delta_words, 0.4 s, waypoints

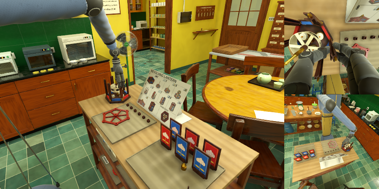R -200 526 1212, 6 100 -7, 47 -9 -88, 2, tips 0 -13 176, 15 12 178, -15 11 178. Base. Camera 679, -2 45 89, 100 5 0

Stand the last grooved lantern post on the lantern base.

R down 13 tipaway 0 close 2t500520490i500486494m500484493
